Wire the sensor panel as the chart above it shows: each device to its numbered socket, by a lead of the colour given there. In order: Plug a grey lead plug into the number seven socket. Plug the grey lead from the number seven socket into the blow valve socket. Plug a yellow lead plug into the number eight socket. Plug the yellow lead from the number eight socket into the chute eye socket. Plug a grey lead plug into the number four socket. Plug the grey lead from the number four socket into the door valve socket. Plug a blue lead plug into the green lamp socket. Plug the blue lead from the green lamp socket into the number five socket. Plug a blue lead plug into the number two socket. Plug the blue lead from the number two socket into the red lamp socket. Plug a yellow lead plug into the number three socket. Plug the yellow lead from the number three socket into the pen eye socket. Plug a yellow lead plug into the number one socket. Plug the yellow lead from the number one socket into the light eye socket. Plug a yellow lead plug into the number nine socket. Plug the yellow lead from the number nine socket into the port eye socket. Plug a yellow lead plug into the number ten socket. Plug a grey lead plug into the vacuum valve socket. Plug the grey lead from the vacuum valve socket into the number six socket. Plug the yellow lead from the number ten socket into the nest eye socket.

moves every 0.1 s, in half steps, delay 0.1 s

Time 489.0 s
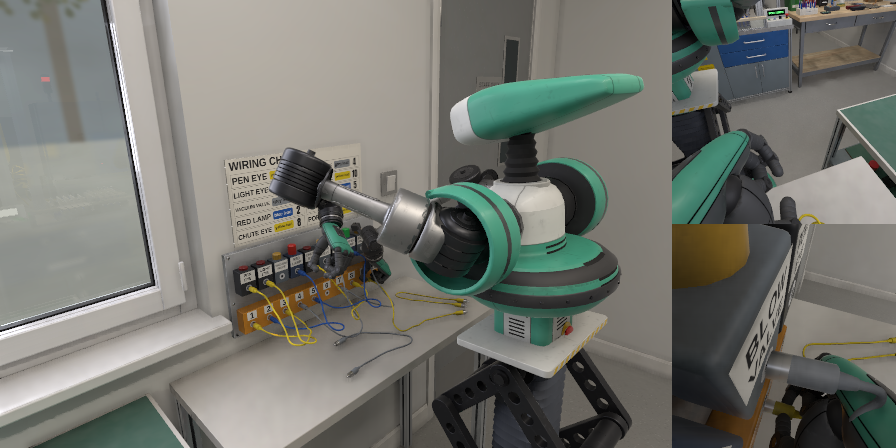C515 R519647582456588517577527557001t517535606i519557608m507545562r490543556l478542551e595561557 L485599481455585471435491575013t518473606i517433607m507457574r490460566l479461559e482532440

hold
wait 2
R502498498500500500500
hold
R502498498
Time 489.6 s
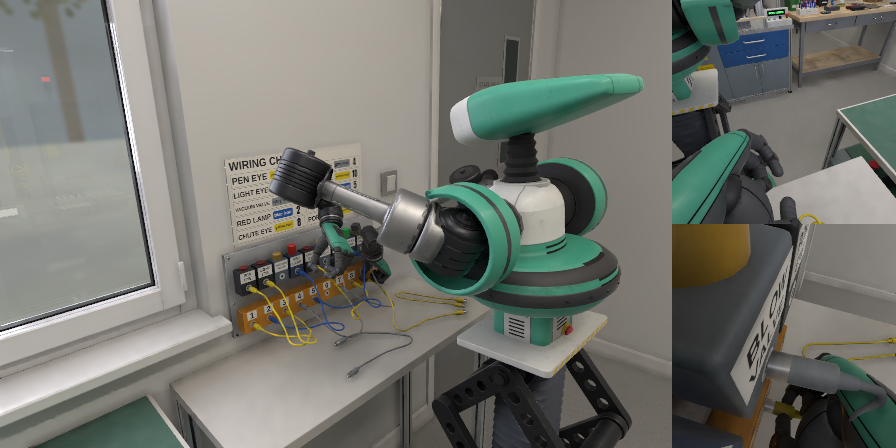C515 R519647582456588518577527558001t517535606i519557608m507545562r490543556l478542551e595561557 L485599481455585471435491575013t518473606i517433607m507457574r490460566l479461559e482532440

hold
R500498500500500500500
hold
hold
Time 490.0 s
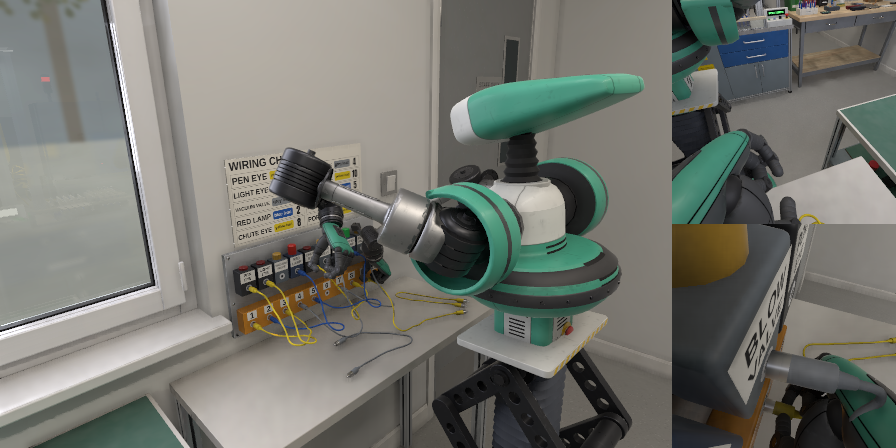C515 R519647582456588518577527558001t517535606i518557608m507545562r490543556l478542551e595561557 L485599481455585471435491575013t518473606i517433607m507457574r490460566l479461559e482532440

hold
hold
Rt503519489i504482488m500499502r500500501l500500501
Rt502508497i502494495m500499506r500497503l501498503
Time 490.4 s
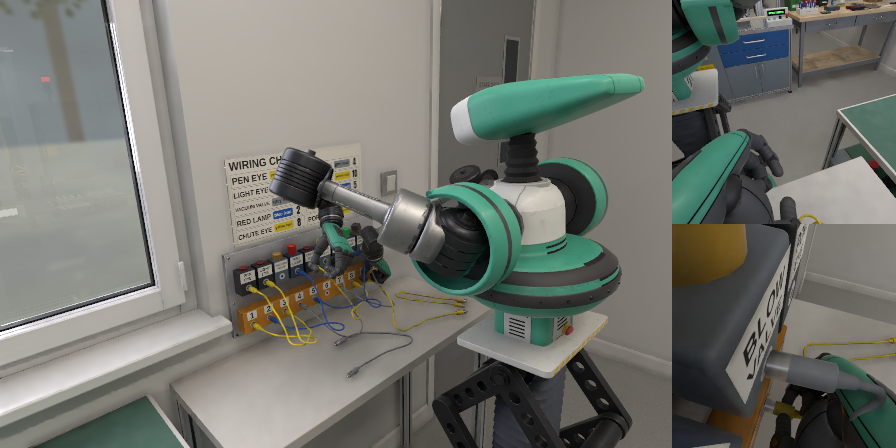C515 R519647582456588518577527558001t517535606i518557608m507545562r490543556l478542551e595561557 L485599481455585471435491575013t518473606i517433607m507457574r490460566l479461559e482532440

Rt501497501i500505499m500497508r500498508l501498505
Rt501493502i499508500m500500507r500498508l501498507
Rt500493502i498508500m500500506r500500506
R502500500t500494500m500501504r500500502l500500504
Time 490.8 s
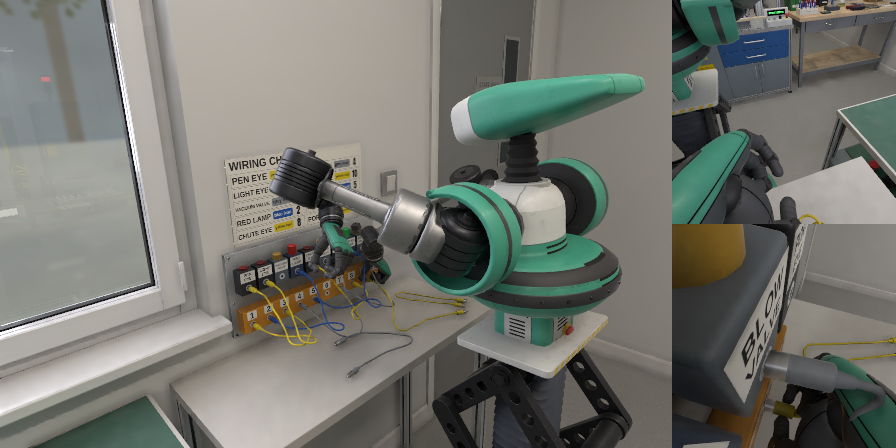C515 R519647582456588518577527558007t518531607i518563607m507543571r490540564l479539557e595561557 L485599481455585471435491575013t518473606i517433607m507457574r490460566l479461559e482532440

Ri500501500r500500502
Ri500499500
Rt500499499r500500501
Rt500500499
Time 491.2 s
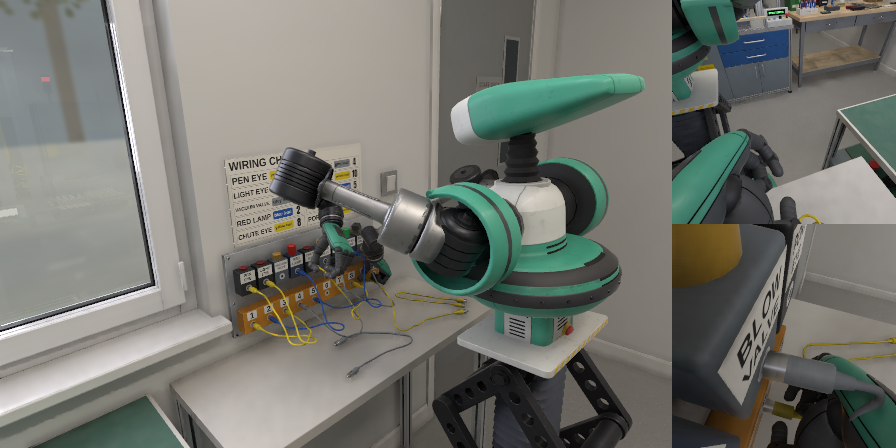C515 R519647582456588518577527558013t518527607i518565608m507544574r490540566l479539560e595561557 L485599481455585471435491575013t518473606i517433607m507457574r490460566l479461559e482532440

hold
Rt500501500
Rt499501500
Rt499502500
R502496496498500498500
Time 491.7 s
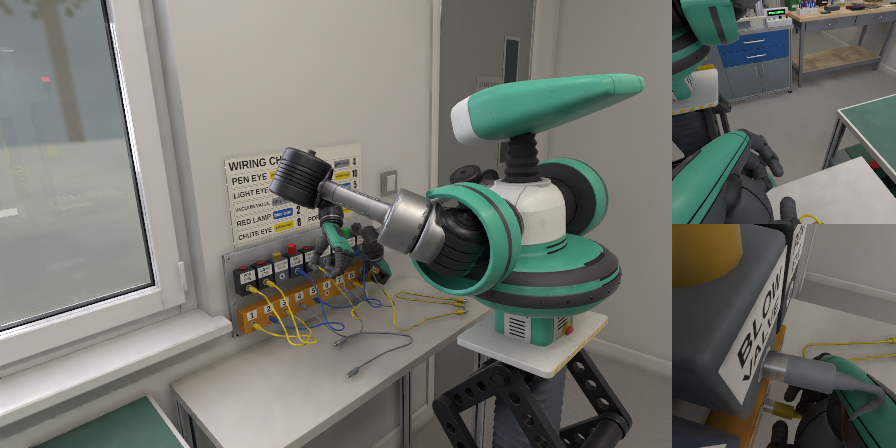C515 R519647582456588518577527558012t518527606i517565608m507544574r490540566l479539560e595561557 L485599481455585471435491575013t518473606i517433607m507457574r490460566l479461559e482532440

R504492494496500498500
R504488494
R504488494
R504488496
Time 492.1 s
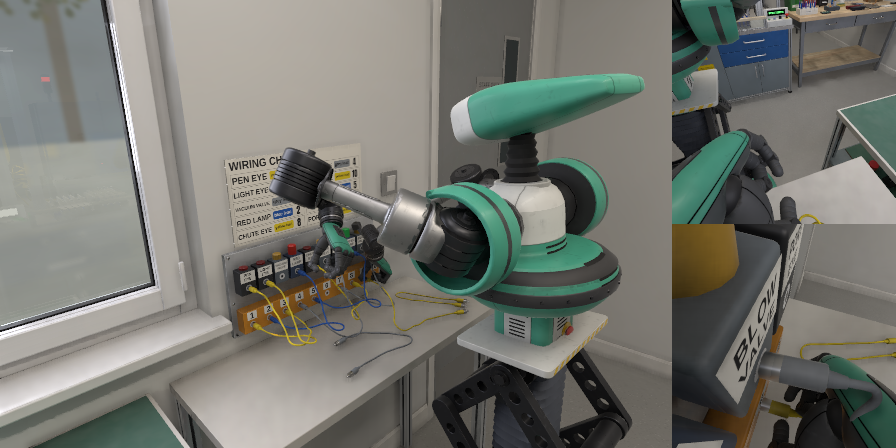C515 R519646581456588517577527557011t517529606i517565608m507544574r490540566l479539560e596560557 L485599481455585471435491575013t518473606i517433607m507457574r490460566l479461559e482532440

R506488496t501500500
R506488494
R506490494
R506490494
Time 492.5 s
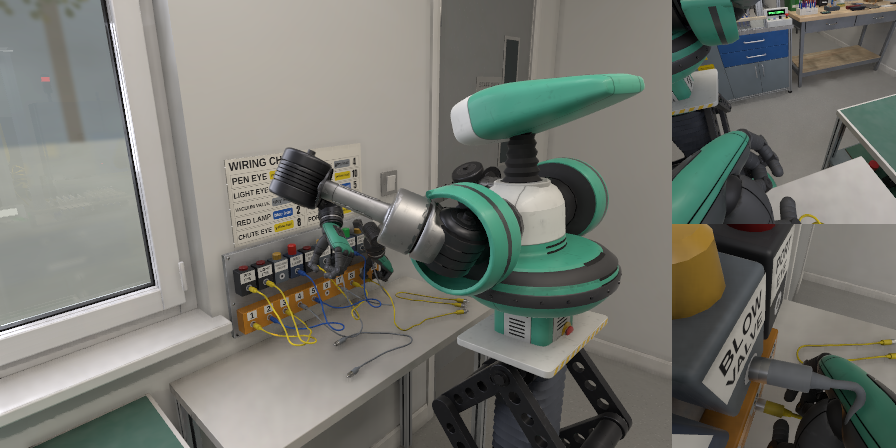C515 R520644580456588517577527557011t518529606i517565608m507544574r490540566l479539560e597559558 L485599481455585471435491575013t518473606i517433607m507457574r490460566l479461559e482532440

R508492494500500500500
R508496494t500500501
R510498495502498502500
R510496495
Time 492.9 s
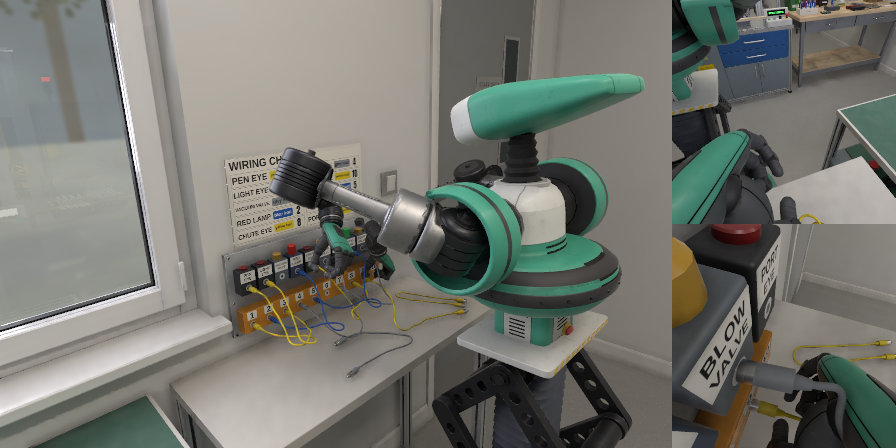C515 R522643579456588517577527557011t518529606i517565608m507544574r490540566l479539560e598557559 L485599481455585471435491575013t518473606i517433607m507457574r490460566l479461559e482532440

R510496495t499500500
R512498497
R512498497502498502500
R512498497
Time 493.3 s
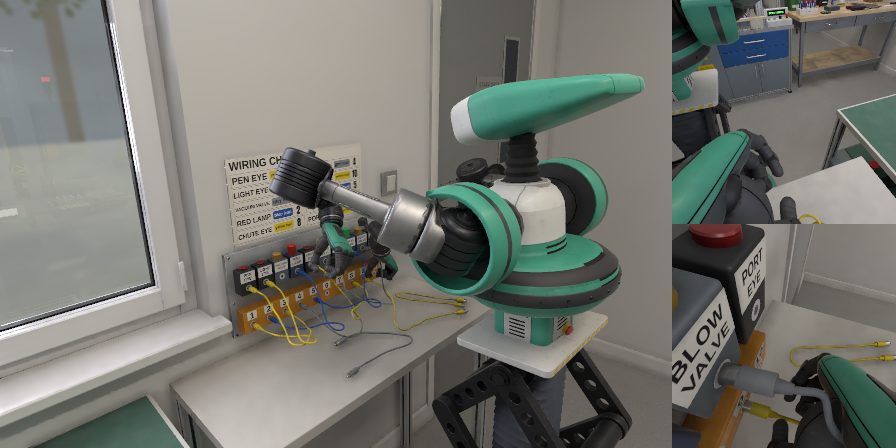C515 R524642578455588517577527558011t517529607i517565608m507544574r490540566l479539560e601556560 L485599481455585471435491575013t518473606i517433607m507457574r490460566l479461559e482532440

R512498495
R512498497
R512498497502500500500
R512498499502498502500
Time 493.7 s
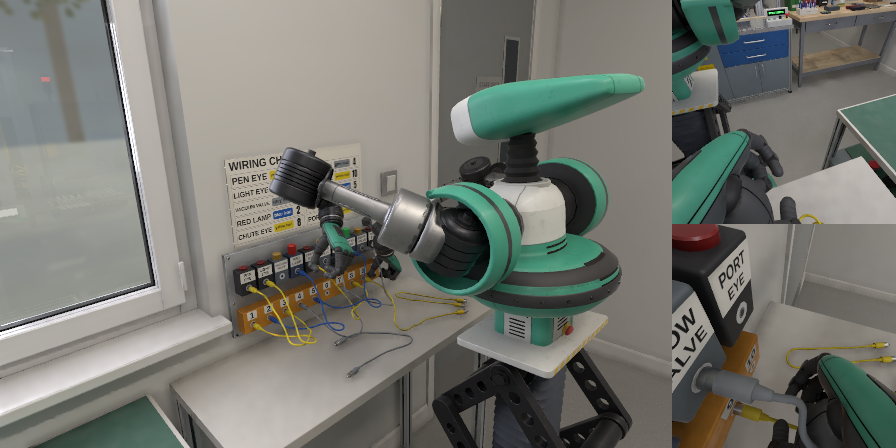C515 R527642578454587518576528559011t517529607i517565608m507544574r490540566l479539560e603556561 L485599481455585471435491575013t518473606i517433607m507457574r490460566l479461559e482532440

R512498499
R514498499t501500499
R512498499502500500500
R512498499
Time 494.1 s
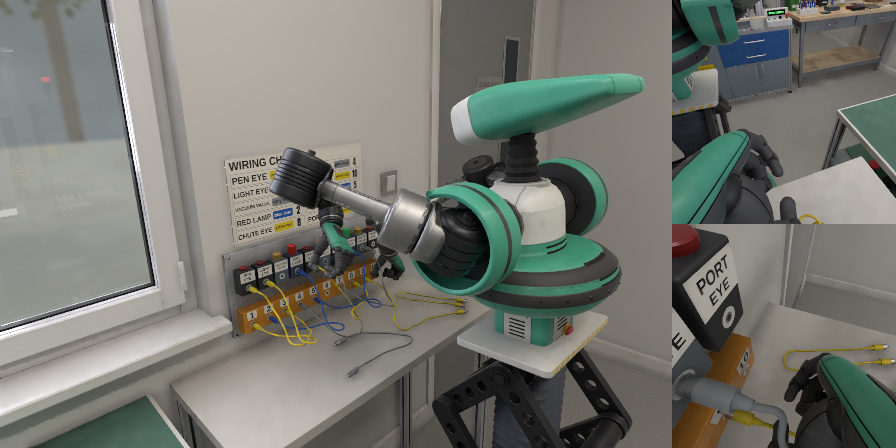C515 R529642577453587518575528560010t517529606i517565608m507544574r490540566l479539560e606555562 L485599481455585471435491575013t518473606i517433607m507457574r490460566l479461559e482532440

R512498499502498502500
R512498501
R512498501
R512498501
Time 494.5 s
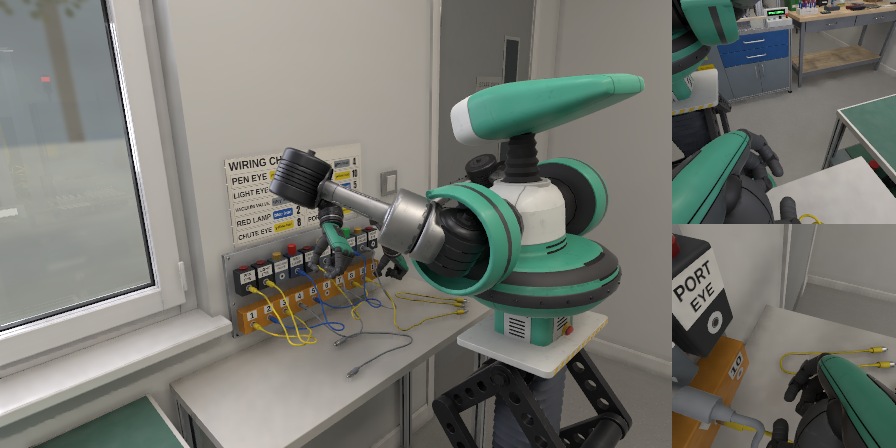C515 R532641577452586519574528561010t518529606i517565608m507544574r490540566l479539560e608554563 L485599481455585471435491575013t518473606i517433607m507457574r490460566l479461559e482532440

R510498501502500500500
R510498501502502500500
R512496501
R512496501502504500500
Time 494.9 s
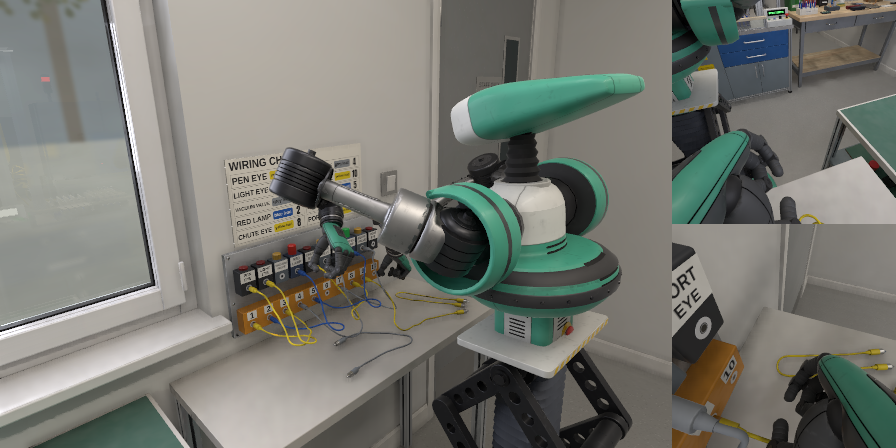C515 R534641578452586520574528561010t518529606i517565608m507544574r490540566l479539560e610554563 L485599481455585471435491575013t518473606i517433607m507457574r490460566l479461559e482532440

R512498501502504500500
R512498501502504500500
R510498503502504498500
R510498503500504498500
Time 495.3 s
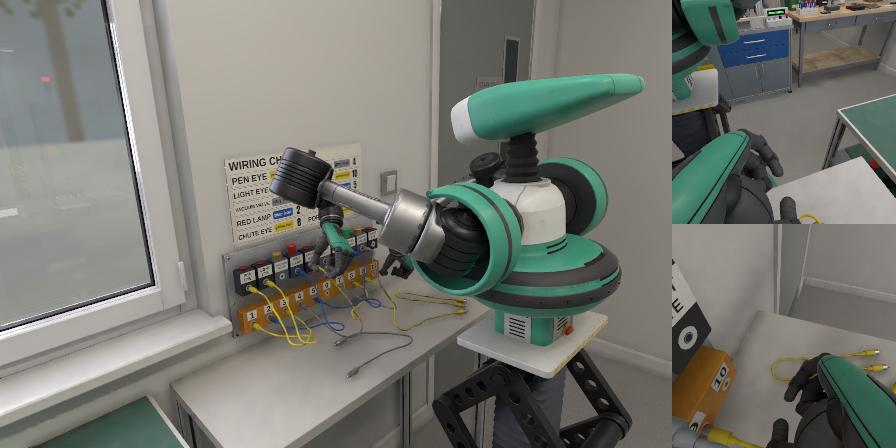C515 R537640578453585522576527559010t518529606i517565608m507544574r490540566l479539560e612553563 L485599481455585471435491575013t518473606i517433607m507457574r490460566l479461559e482532440

R510498501500504500500
R512498501502504500500
R512500503502504500500
R510498503502504500500
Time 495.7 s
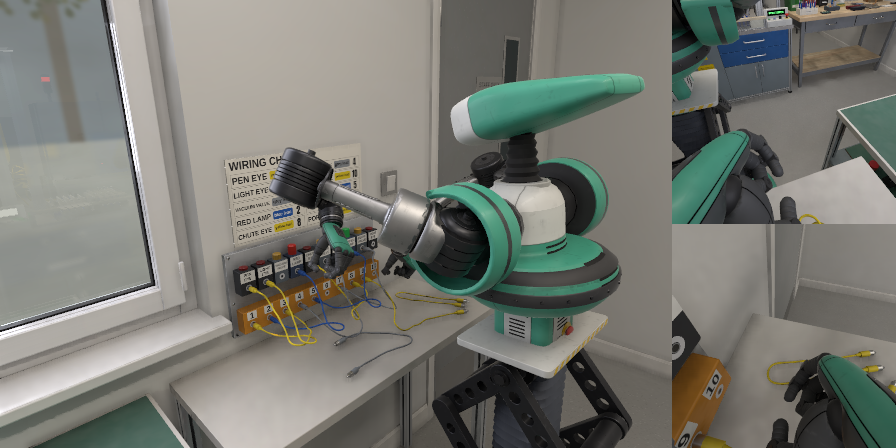C515 R539640578454585524578526557010t518529606i517565608m507544574r490540566l479539560e613553564 L485599481455585471435491575013t518473606i517433607m507457574r490460566l479461559e482532440

R510498503500504498500
R512498503500504498500
R512498505502504500500
R512498505502504500500
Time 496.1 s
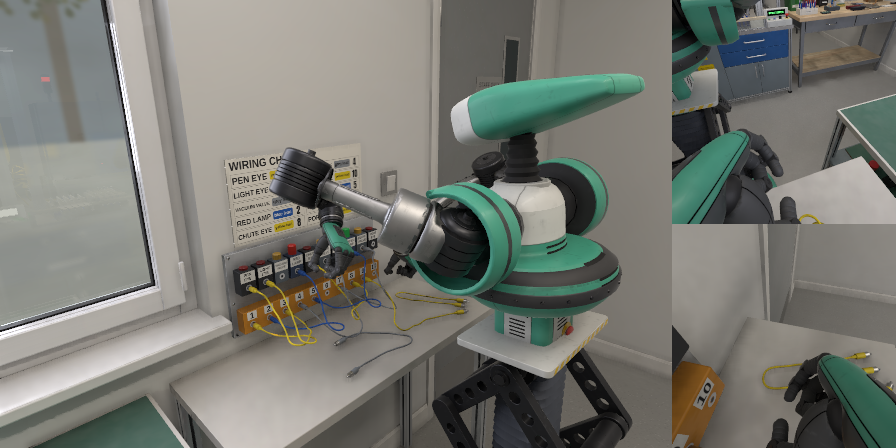C515 R541640579455586526580525555010t518529606i517565608m507544574r490540566l479539560e614553564 L485599481455585471435491575013t518473606i517433607m507457574r490460566l479461559e482532440

R510498503
R510498503502504498500
R512498503
R512498503500504500500
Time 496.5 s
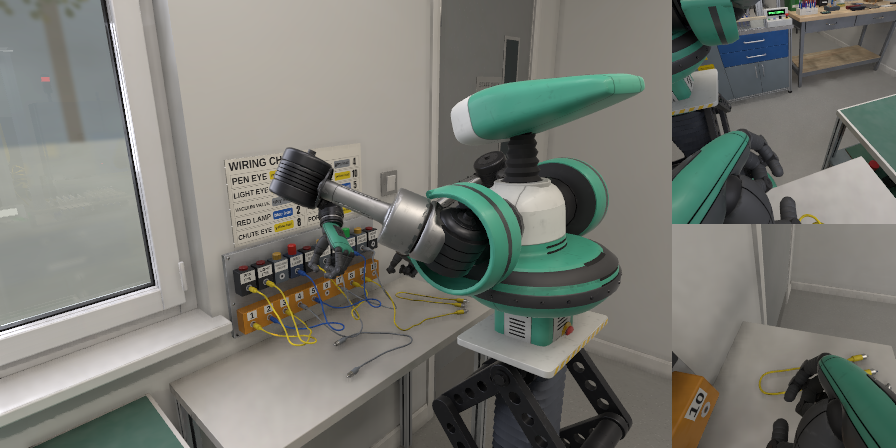C515 R544640580456585528581524553010t518529606i517565608m507544574r490540566l479539560e615553564 L485598481455585471435491575013t518473606i517433607m507457574r490460566l479461559e482532440

R510498505500504500500
R510498507502504500500
R510498507
R508498504502502498500
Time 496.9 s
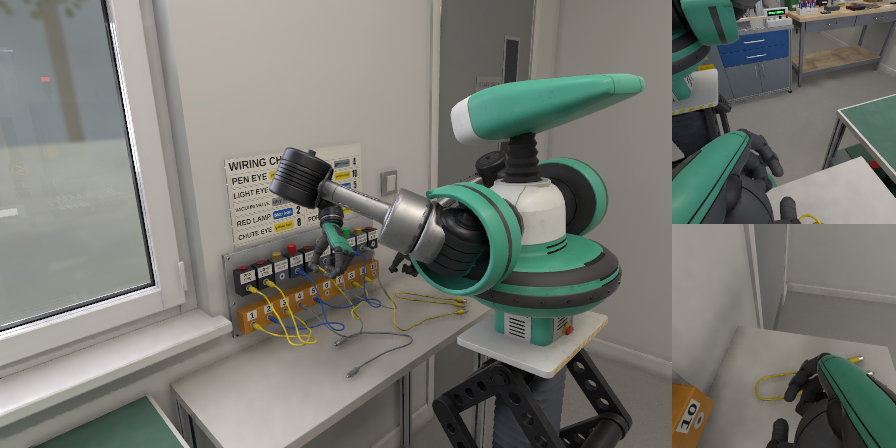C515 R546639581457585530583523551010t518529606i517565608m507544574r490540566l479539560e617552564 L485599481455585471435491575013t518473606i517433607m507457574r490460566l479461559e482532440

R506498502
R504498500500502500500
hold
R500500500
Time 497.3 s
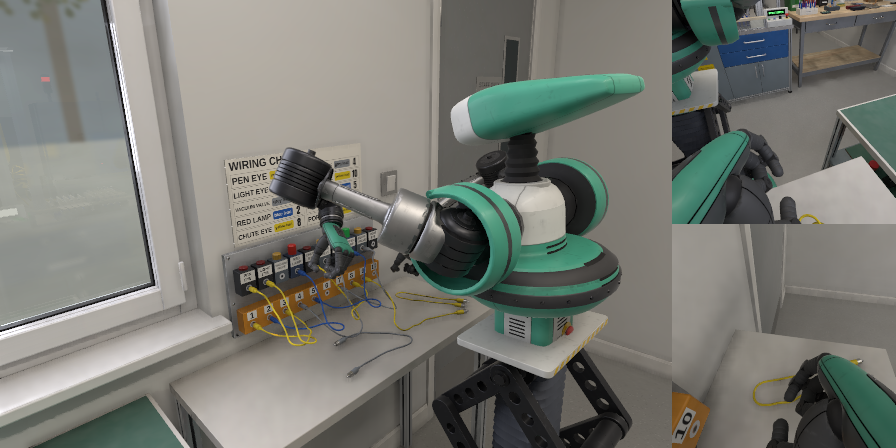C515 R547639582458585531583523550010t518529606i517565608m507544574r490540566l479539560e617552565 L485599481455585471435491575013t518473606i517433607m507457574r490460566l479461559e482532440

hold
Rt500499501i500501500
R502498500500502500500
R506498500500506500500
R510498499500510498500
R512498497500512498500
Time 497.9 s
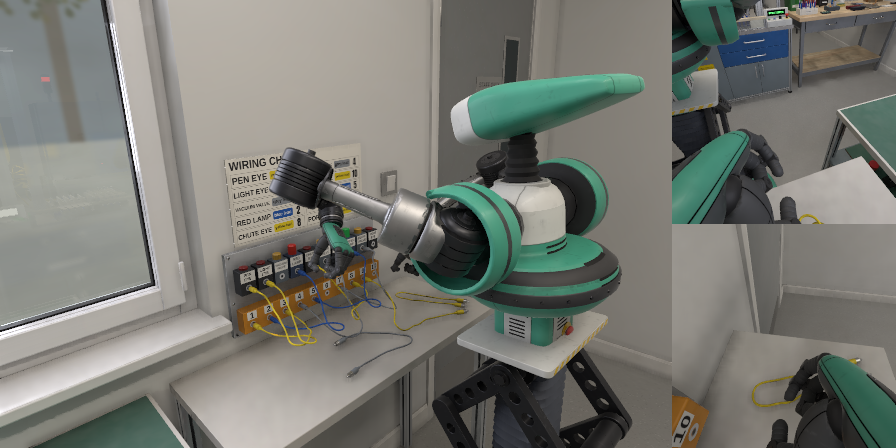C515 R548639582459585532585523548012t518528607i517566608m507544574r490540566l479539560e617552565 L485599481455585471435491575013t518473606i517433607m507457574r490460566l479461559e482532440

R514498497502516498500
R518498497502518498500
R522498495500522496500
R524498495500526496500e490498497
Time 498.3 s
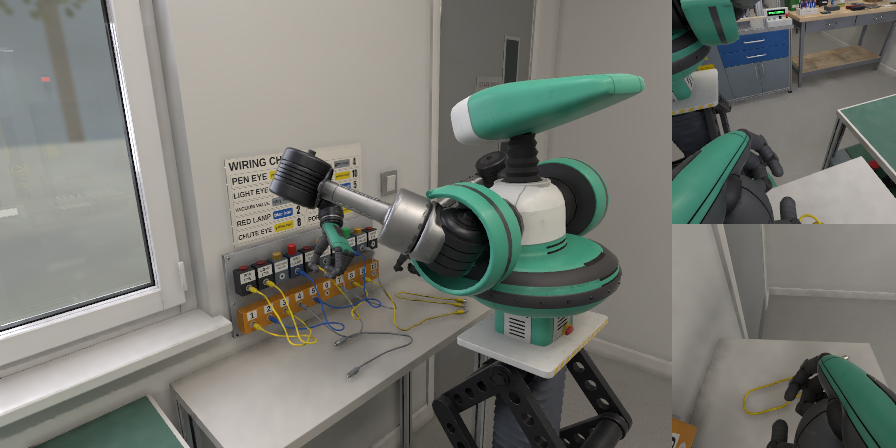C515 R551639582464585537590521539012t518528607i517566608m507544574r490540566l479539560e617553565 L485599481455585471435491575013t518473606i517433607m507457574r490460566l479461559e482532440

R524500495502526496500
R524498495502526496500
R522500493500526496500
R520498493500526496500
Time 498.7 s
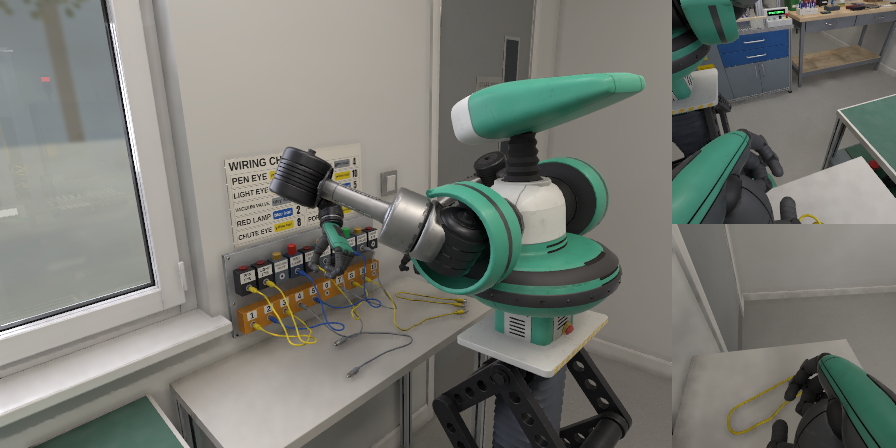C515 R557639581474586544596518521012t518528607i517566608m507544574r490540566l479539560e615553564 L485599481455585471435491575013t518473606i517433607m507457574r490460566l479461559e482532440

R522500493502526496500
R522500493502526496500
R522500493500526498500
R522498493500526498500
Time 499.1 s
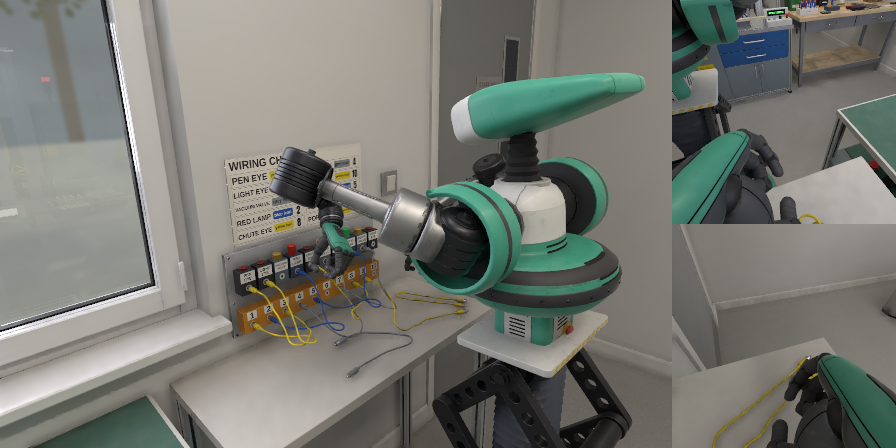C515 R562639580485586549599515502012t518528607i517566608m507544574r490540566l479539560e614555564 L485599481455585471435491575013t518473606i517433607m507457574r490460566l479461559e482532440

R523498491502526496500
R521498489502526496500
R521500489500526496500
R523500491500526496500
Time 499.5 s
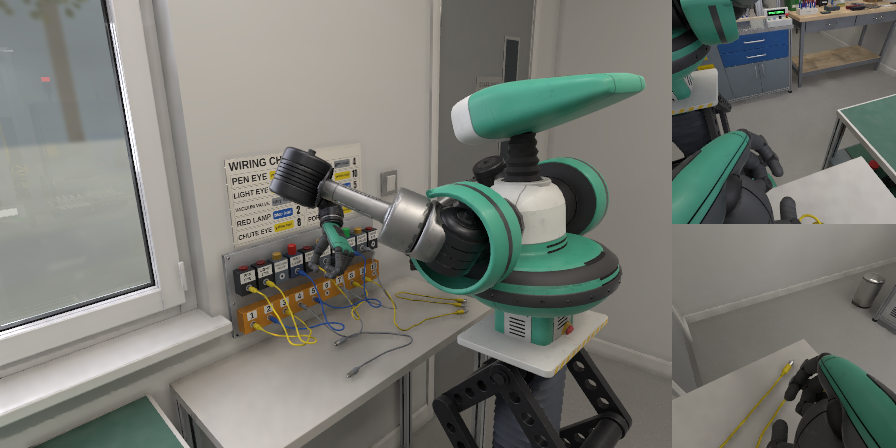C515 R567638578497586552598514483012t518528607i517566608m507544574r490540566l479539560e614556564 L485599481455585471435491575013t518473606i517433607m507457574r490460566l479461559e482532440

R521500489502526496500
R517498487502526496500
R517498487500526496500
R519500487500526496500
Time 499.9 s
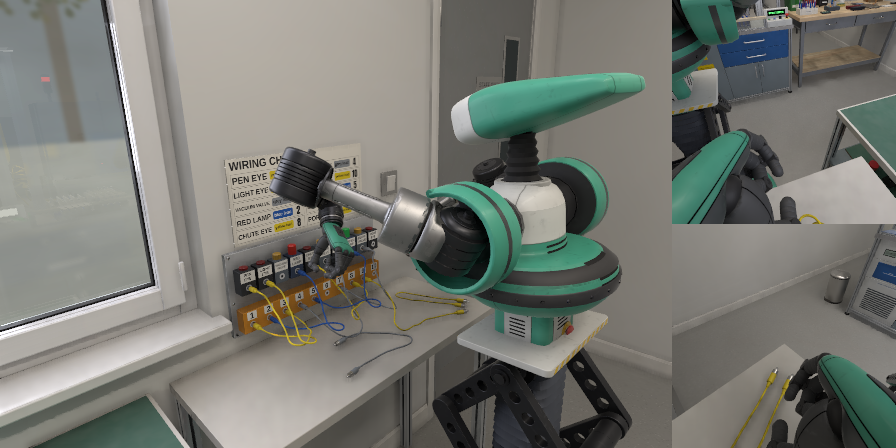C515 R572638575510585552593511464012t518528607i517566608m507544574r490540566l479539560e615558564 L485599481455585471435491575013t518473606i517433607m507457574r490460566l479461559e482532440

R519502485500526496500
R519500483500526498500
R517500483500526498500
R517502483500526498500
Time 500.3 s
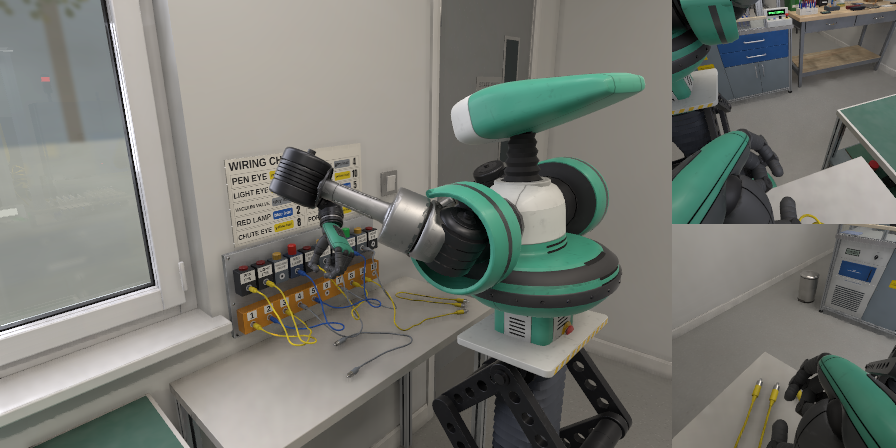C515 R577638572522585549584509447012t518528607i517566608m507544574r490540566l479539560e616560565 L485599481455585471435491575013t518473606i517433607m507457574r490460566l479461559e482532440

R517506481498526498500
R519510481498526498500
R521516481498526498500
R523520479496526498500
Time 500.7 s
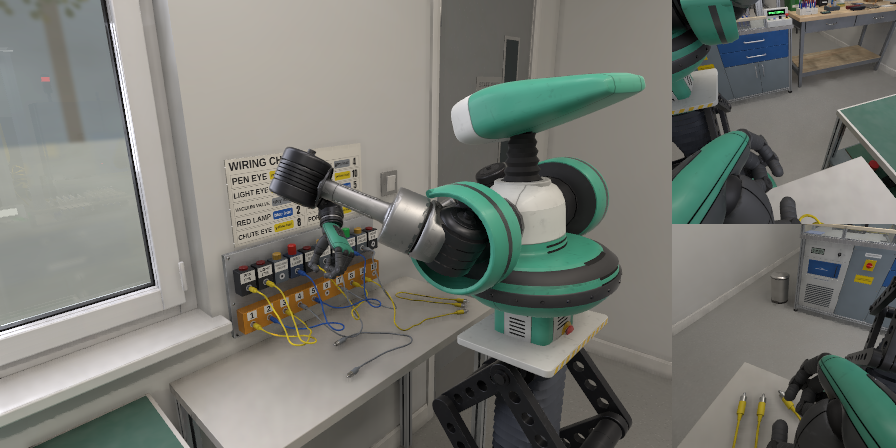C515 R581639568532584543573508432012t518528607i517566608m507544574r490540566l479539560e618562565 L485599481455585471435491575013t518473606i517433607m507457574r490460566l479461559e482532440

R521520479496526498500
R519522479498526498500
R519524481498526498500
R519526485498526500500e512510501
